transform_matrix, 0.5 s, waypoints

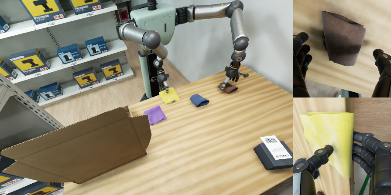R 397 -64 17, 56 0 -83, -83 0 -56, 31, tips 0 -25 145, 23 24 147, 0 24 147, -23 24 147. L 580 370 60, 4 5 -100, 29 -96 -4, 118, tips 0 68 145, 23 -67 147, 0 -67 146, -23 -67 147. Base. Camera 1082 -391 805, -65 15 -74, 35 93 -12
right matrix: -0.002 -0.826 0.564 0.397 -1.000 0.003 0.000 -0.064 -0.002 -0.564 -0.826 0.017; gripper: 0.031; thumb: 0.000 -0.025 0.145; index: 0.023 0.024 0.147; middle: 0.000 0.024 0.147; ring: -0.023 0.024 0.147
left matrix: 0.957 0.288 0.040 0.580 0.286 -0.957 0.050 0.370 0.052 -0.037 -0.998 0.060; gripper: 0.118; thumb: 0.000 0.068 0.145; index: 0.023 -0.067 0.147; middle: 0.000 -0.067 0.146; ring: -0.023 -0.067 0.147
base: 0.000 0.000 0.000

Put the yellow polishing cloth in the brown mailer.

right matrix: -0.003 -0.826 0.564 0.394 -1.000 0.003 0.000 -0.064 -0.002 -0.564 -0.826 0.019; gripper: 0.017; thumb: 0.000 -0.017 0.144; index: 0.023 0.018 0.147; middle: 0.000 0.018 0.147; ring: -0.023 0.018 0.147
left matrix: 0.957 0.288 0.034 0.581 0.285 -0.956 0.068 0.370 0.052 -0.056 -0.997 0.052; thumb: 0.000 0.069 0.144; index: 0.023 -0.068 0.146; ring: -0.023 -0.068 0.146
